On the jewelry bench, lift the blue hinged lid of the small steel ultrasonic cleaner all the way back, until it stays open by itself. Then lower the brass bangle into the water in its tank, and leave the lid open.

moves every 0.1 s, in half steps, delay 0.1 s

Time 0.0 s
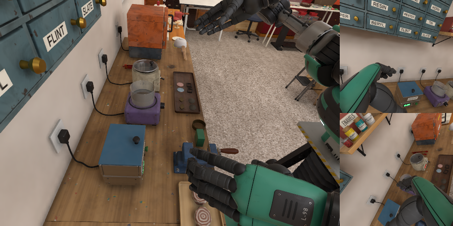C541 R529539391427549452466534588096t515488623i521606624m504606625r487607622l472604602e603540463 L529566300482559579598521506096t515512623i521394624m504394625r487393622l472396602e618603241

hold
R500504500e496510499 L500504500
R500516500e489530498 L500516500e501512496
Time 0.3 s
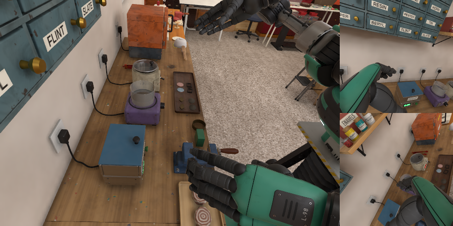C541 R529539391427549452466534588096t515488623i521606624m504606625r487607622l472604602e602541463 L529566300482559579598521506096t515512623i521394624m504394625r487393622l472396602e618603241

R500532500e484552496 L500532500e503526491
R499548499e483568495 L500548500e504540490
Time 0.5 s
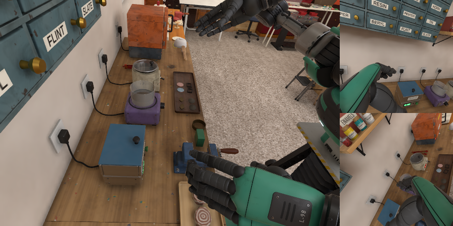C541 R529542391427550452466534588096t515488623i521606624m504606625r487607622l472604602e601546463 L529569300482559579598521506096t515512623i521394624m504394625r487393622l472396602e619605240

R497558500e484576496 L500558500e504550493
R497558500e484574496 L497558500e504550496
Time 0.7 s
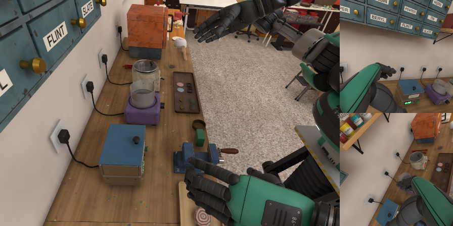C541 R529547391427550452466534587096t515488623i521606624m504606625r487607622l472604602e600549463 L529574300482559579598521506096t515512623i521394624m504394625r487393622l472396602e619607239

R499548501e486562498 L499548499e501544496
R500540500500500500500e487554496 L500540500e498540496
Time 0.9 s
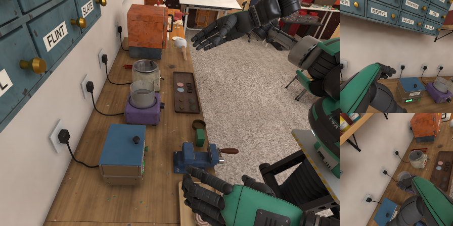C541 R529553391427550452466534588096t515488623i521606624m504606625r487607622l472604602e599557462 L529580300483559579598521506096t515512623i521394624m504394625r487393622l472396602e620613239

R501540501e489552498 L501540501e500540494
R501542499e489554498 L501542501e498540493
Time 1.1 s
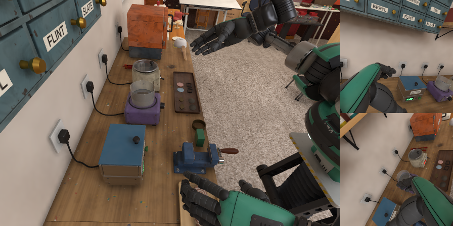C541 R529558391428550452466534588096t515488623i521606624m504606625r487607622l472604602e597565462 L529585300482559579598521506096t515512623i521394624m504394625r487393622l472396602e620619238

R501544499e486556498 L500542500e498542493
R500540500e484556496 L500540500e496542493
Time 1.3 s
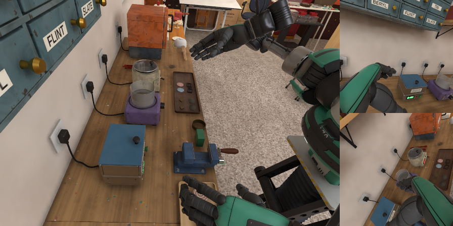C541 R529563391428550452466534588096t515488623i521606624m504606625r487607622l472604602e596571462 L529590300483559579598521506096t515512623i521394624m504394625r487393622l472396602e620623237

R500530500e481552494 L501528499e491536492
R503514500e484536493 L501514499e494520492
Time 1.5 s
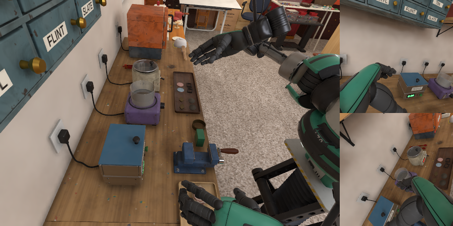C541 R529566391428550452466534588096t515488623i521606624m504606625r487607622l472604602e594576461 L529593300483559579598521506096t515512623i521394624m504394625r487393622l472396602e619627237

hold
hold
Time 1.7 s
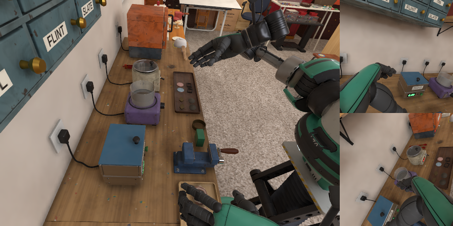C541 R529567391428550452466534587096t515488623i521606624m504606625r487607622l472604602e593578461 L529593299482559579598521506096t515512623i521394624m504394625r487393622l472396602e618628236

hold
L501502501
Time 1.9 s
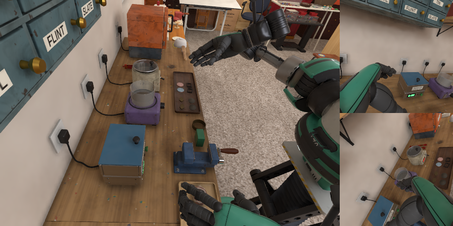C541 R529566391427550452466534587096t515488623i521606624m504606625r487607622l472604602e593578461 L529593300482559579597521506096t515512623i521394624m504394625r487393622l472396602e619628236

hold
hold
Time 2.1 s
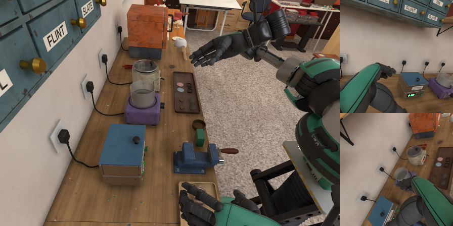C541 R529567391427550452466534587096t515488623i521606624m504606625r487607622l472604602e593578461 L529593300482559579598521506096t515512623i521394624m504394625r487393622l472396602e619628236

R497504497499500499500
R498510490496498496500
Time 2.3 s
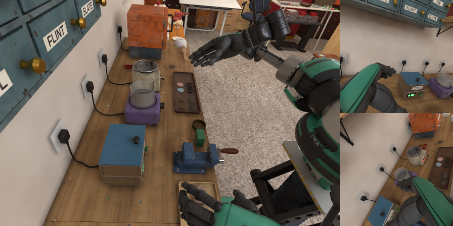C541 R529567391428550452466535587096t515488623i521606624m504606625r487607622l472604602e593578461 L529593300482559579598521506096t515512623i521394624m504394625r487393622l472396602e619628236

R496520480490494490500
R496528469484490485500
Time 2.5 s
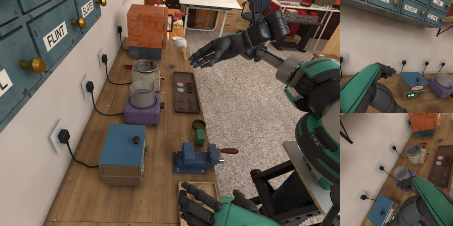C541 R529568389430550450466538586096t515488623i521606624m504606625r487607622l472604602e592579460 L529593300482559579598521506096t515512623i521394624m504394625r487393622l472396602e619628236

R496536461478488480500e493510496
R497544451472486474500e493512496
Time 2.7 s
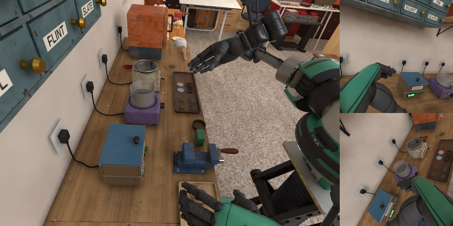C541 R529572385435551443465547581096t515488623i521606624m504606625r487607622l472604602e591580460 L529593300482559579598521506096t515512623i521394624m504394625r487393622l472396602e619628236

R501550441465484467500e490516493
R508550430459484462500e487516491
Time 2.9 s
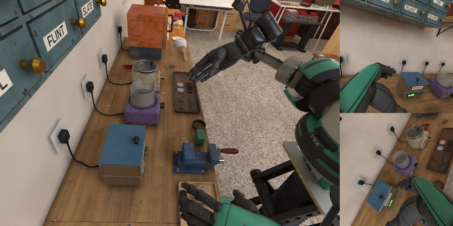C541 R529576381442551437466555576096t515488623i521606624m504606625r487607622l472604602e591581459 L529593300483559579598521506096t515512623i521394624m504394625r487393622l472396602e619628236

R516550424455484455500e485520489
R520544417447486448500e485524489
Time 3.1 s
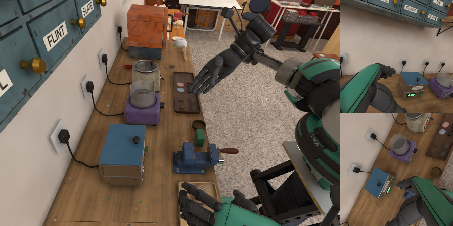C541 R531582371455547424474574562096t515488623i521606624m504606625r487607622l472604602e589583458 L529593300482559579598521506096t515512623i521394624m504394625r487393622l472396602e619628236

R524538413441490443500e482528484
R528528411437494436500e484532485
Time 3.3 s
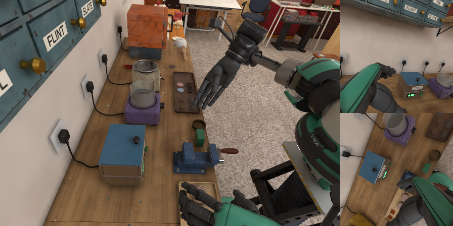C541 R533585364464542417484585550096t515488623i521606624m504606625r487607622l472604602e588584457 L529593300482559579598521506096t515512623i521394624m504394625r487393622l472396602e619628236

R530514413432498429500e485534484
R524498416428502419500e487538485
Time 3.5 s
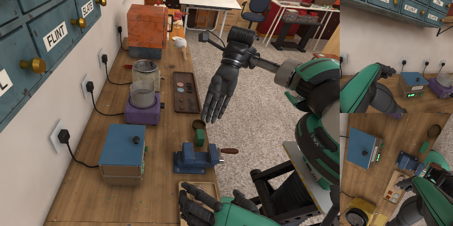C541 R536587355474530408504595530096t515488623i521606624m504606625r487607622l472604602e586587455 L529593300482559579598521506096t515512623i521394624m504394625r487393622l472396602e619628236

R514482420425506413500e487538482
R500474429425512405500e487546479
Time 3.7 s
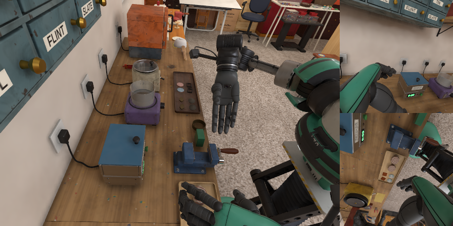C541 R539585346478513403532594506096t515488623i521606624m504606625r487607622l472604602e584591453 L529593300482559579598521506096t515512623i521394624m504394625r487393622l472396602e619628236

R482464440424518396500e489548476
R457460452427524388500e491550475
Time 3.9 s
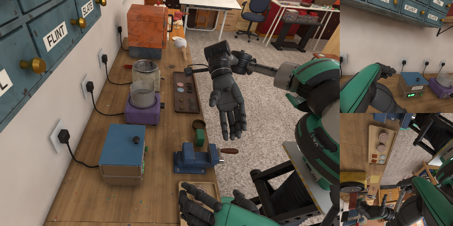C541 R539581339475497403562577482096t515488623i521606624m504606625r487607622l472604602e583595451 L529593300482559579598521506096t515512623i521394624m504394625r487393622l472396602e619628236

R429460464428532381500e494542478
R409466475434540383500e495534482
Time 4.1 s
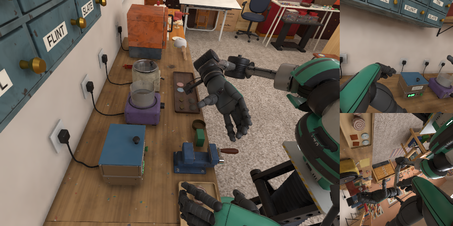C541 R531576334459485410585528456096t515488623i521606624m504606625r488607622l472604602e581601447 L529593300482559579598521506096t515512623i521394624m504394625r487393622l472396602e619628236

R399474488444544396500e497520489
R405482499454546411500e497508494
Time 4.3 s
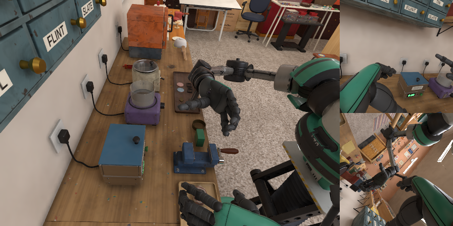C541 R520573333441489420580486442096t515488623i521606624m504606625r488607622l472604602e581603446 L529593300482559579598521506096t515512623i521394624m504394625r487393622l472396602e619628236

R413490509462546421500e499500499
R419500517466546425500
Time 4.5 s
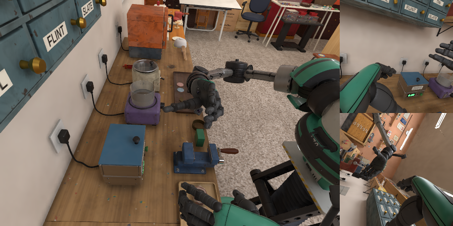C541 R513572333430496429568464436096t515488623i521606624m504606625r487607622l472604602e581603446 L529593300483559579598521506096t515512623i521394624m504394625r487393622l472396602e619628236

R423516524468546426500
R430532528469546427500
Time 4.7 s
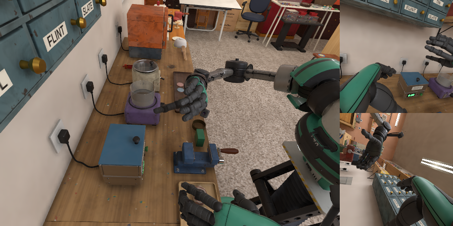C541 R502574336419512443538437432096t515488623i521606624m504606625r487607622l472604602e580602446 L529593300482559579598521506096t515512623i521394624m504394625r487393622l472396602e619628236

R437544532472544430500
R446554537475544433500
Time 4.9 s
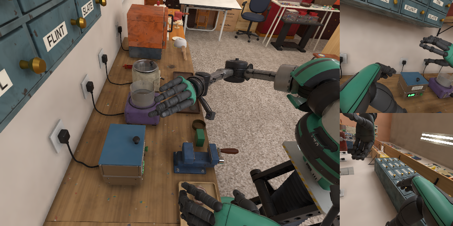C541 R495579339416528453511425435096t515488623i521606624m504606625r487607622l472604602e580602445 L529593300482559579598521506096t515512623i521394624m504394625r487393622l472396602e619628236

R458562542478544436500
R469566542480544440500e499492501
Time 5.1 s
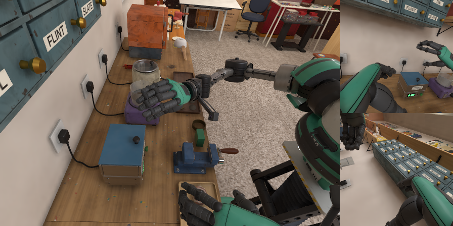C541 R491586343418544463484420442096t515488623i521606624m504606625r487607622l472604602e580601445 L529593300482559579598521506096t515512623i521394624m504394625r487393622l472396602e619628236

R479568543483542445500e497490500
R487566543486540451500e497490500
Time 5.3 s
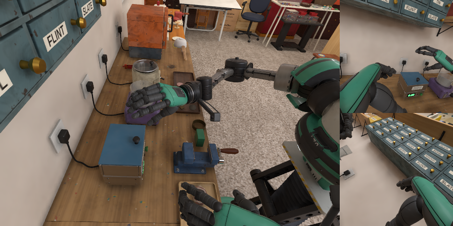C541 R488593348424558471460423451096t515488623i521606624m504606625r487607622l472604602e579600445 L529593300482559579598521506096t515512623i521394624m504394625r487393622l472396602e619628236

R496566543489538454500e499494501
R501560540490534458500e499494499
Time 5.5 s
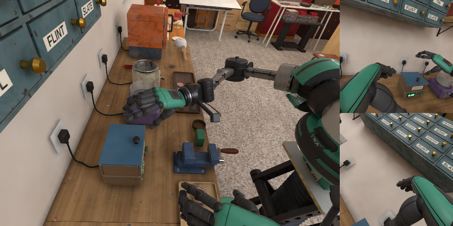C541 R488601352431569477442429460096t515488623i521606624m504606625r487607622l472604602e579600446 L529593300482559579598521506096t515512623i521394624m504394625r487393622l472396602e619628236

R507556537493532463500e499494499
R510548531495528470500e497494497
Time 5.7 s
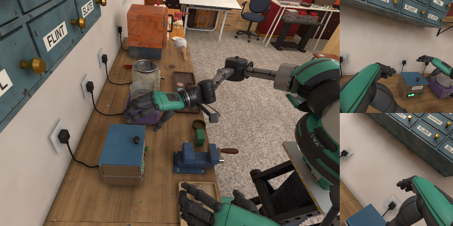C541 R488607356439577483429436469096t515488623i521606624m504606625r487607622l472604602e579599446 L529593300482559579598521506096t515512623i521394624m504394625r487393622l472396602e619628236

R511542527496524475500e497494500
R512532522498520479500e499494501
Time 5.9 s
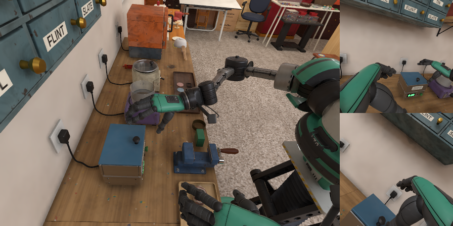C541 R490612359444582486421443477096t515488623i521606624m504606625r487607622l472604602e579599446 L529593300482559579598521506096t515512623i521394624m504394625r487393622l472396602e619628236

R511524518499516483500
R508516512500510489500
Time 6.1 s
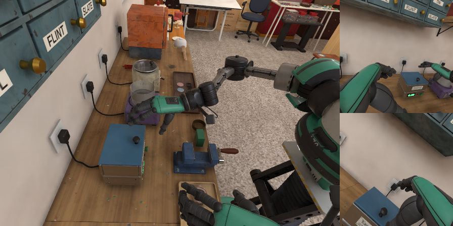C541 R491614361448585489418447481096t515488623i521606624m504606625r487607622l472604602e579599446 L529593300483559579598521506096t515512623i521394624m504394625r487393622l472396602e619628236

R504510507500506494500
hold
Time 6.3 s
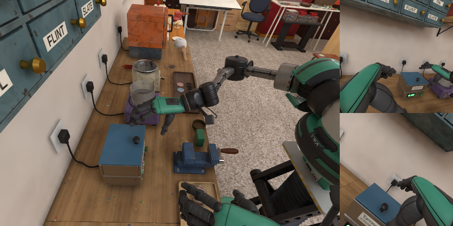C541 R492616362451586490415450484096t515488623i521606624m504606625r487607622l472604602e579599445 L529593300482559579598521506096t515512623i521394624m504394625r487393622l472396602e619628236

R500500500
hold
hold
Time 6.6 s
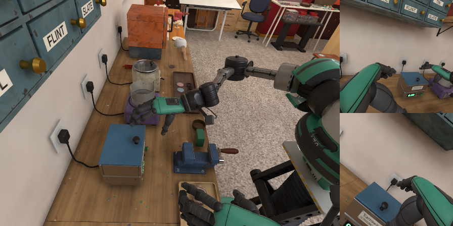C541 R492616362451587490415450484096t515488623i521606624m504606625r487607622l472604602e579599445 L529593300482559579598521506096t515512623i521394624m504394625r487393622l472396602e619628236

R500502500m500499500
R494512497t500501500i500497501r500495500l500497502
R487524496t500505501r500494500l500496502
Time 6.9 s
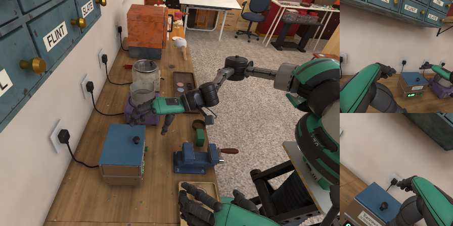C541 R491616362451587490415450484096t515488623i521606624m504606625r487607622l472604602e579599445 L529593300483559579598521506096t515512623i521394624m504394625r487393622l472396602e619628236

R483534495500498500500t500501500i500499500m500498500r500499500l500499501
R480536495t500505501i500495500m500492500r500496500l500497502
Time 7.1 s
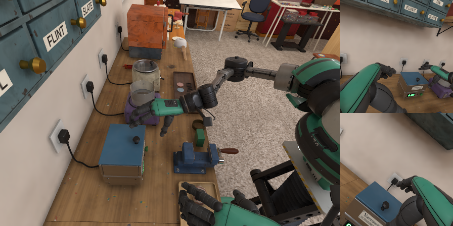C541 R490619362451587490415450484096t515491624i521603625m504605625r488602622l472601604e579601444 L529593300482559579598521506096t515512623i521394624m504394625r487393622l472396602e619628236

R480538495500498500500t500509501i500490500m500488500r500491500l500494503
R481538496t500515501i500487500m500488500r500488500
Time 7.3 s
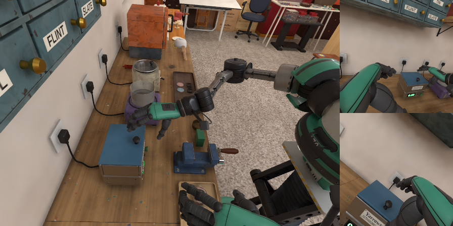C541 R488622361451587490415450483096t515491624i521602625m504603625r488603622l472602604e578601444 L529593300482559579598521506096t515512623i521394624m504394625r487393622l472396602e619628236

R484540496t500512500i500487500m500488500r500488500l501492503
R489540498t500509499i500494500m500495500r500495500l501492503e498510493
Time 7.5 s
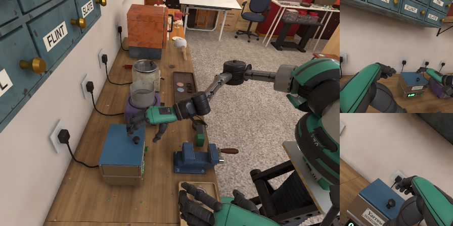C541 R486627361451587490415450483075t515502625i521591625m504593625r488592622l472596607e578604442 L529593300482559579598521506096t515512623i521394624m504394625r487393622l472396602e619628236

R496540499t500504500i500496500m500495500r500495500l500493502
R499532499t500503500i500497500m500499500l500496501
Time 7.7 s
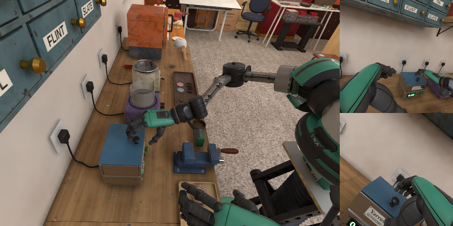C541 R485630361451587490415450483066t515506624i521587625m504588625r488588622l473592608e578604441 L529593300482559579598521506096t515512623i521394624m504394625r487393622l472396602e619628236

R500522500t500507500i500495500m500497500
Rt500501500i500499500m500499500
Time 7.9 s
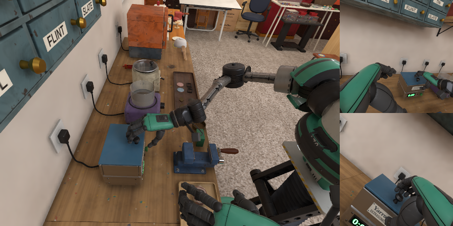C541 R485634360451587490415450483062t515509624i521585625m504587625r488586622l473587609e578606441 L529593300483559579598521506096t515512623i521394624m504394625r487393622l472396602e619628236

Rt500499500i500501500m500498500
Rt500501500i500497500m500497500r500497500l500497500
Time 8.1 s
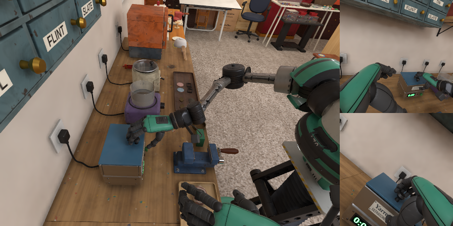C541 R485635360451587490415450483059t515511624i521584625m504586625r488586622l473588609e578606441 L529593300482559579598521506096t515512623i521394624m504394625r487393622l472396602e619628236

Rt500504500i500495500m500495500r500495500l500495500
Ri500495500m500495500r500495500
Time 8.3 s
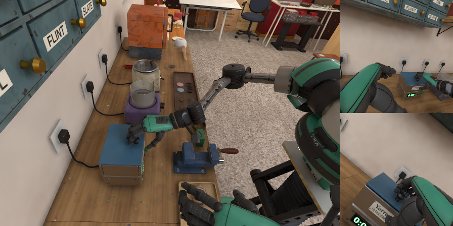C541 R485635360451587490415450483057t515511624i521582625m504584625r488584622l473586609e578606441 L529593300482559579598521506096t515512623i521394624m504394625r487393622l472396602e619628236

Rt500504500i500495500m500495500r500495500l500496500
Rt500504500i500495500m500495500r500495500l500495500
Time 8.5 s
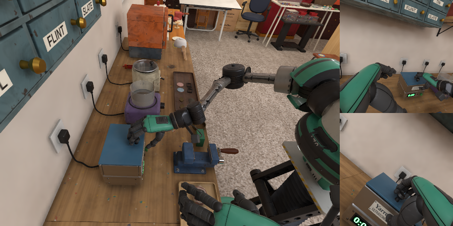C541 R485635360451587490415450483051t515514624i521579625m504581625r488581622l473583609e578606441 L529593300482559579598521506096t515512623i521394624m504394625r487393622l472396602e619628236

Rt500504500i500500501m500495500r500495500
Rt500504500i500501500m500501500r500495500l500496500
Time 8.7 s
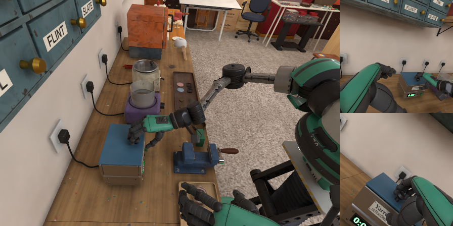C541 R484635360451587490415450483046t515517624i521578625m504579626r488577622l473579609e578606441 L529593300483559579598521506096t515512623i521394624m504394625r487393622l472396602e619628236

Rt500504500r500495500l500495500
Rt500504500r500495500
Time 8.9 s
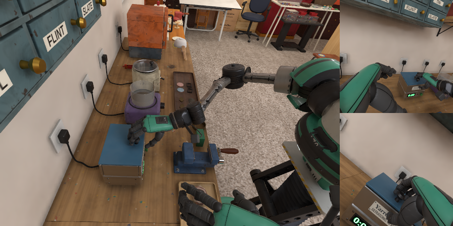C541 R485635360451587490415450483046t515519624i521579625m504580626r488574622l473576609e578606441 L529593300483559579598521506096t515512623i521394624m504394625r487393622l472396602e619628236

Rt500504500r500495500l500495500
Rt499504500r500495500l500495500
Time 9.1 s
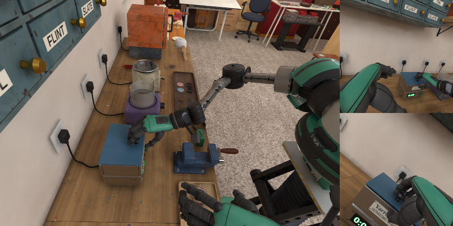C541 R485635360451587490415450483044t516521624i521579625m504581626r488572622l473574609e578606441 L529593300483559579598521506096t515512623i521394624m504394625r487393622l472396602e619628236

Rt499504500m500499500r500495500l500495500
Rt500504500r500495500l500495500
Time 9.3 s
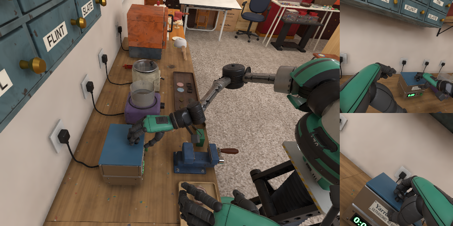C541 R485635360451587490415450483042t515523624i521579625m504581626r488569622l472571609e578606441 L529593300483559579598521506096t515512623i521394624m504394625r487393622l472396602e619628236

Rt500504500r500495500l500495500
Rt500502500i500499500r500508500l500507500
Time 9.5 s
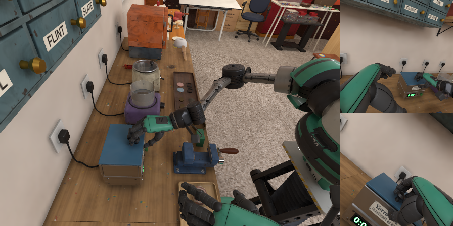C541 R485635360451587490415450483040t515524625i521579625m504580626r488566622l472568609e578606441 L529593300483559579598521506096t515512623i521394624m504394625r487393622l472396602e619628236

Rt500506499i500496500m500498500l500509500
Rt500506498m500497499
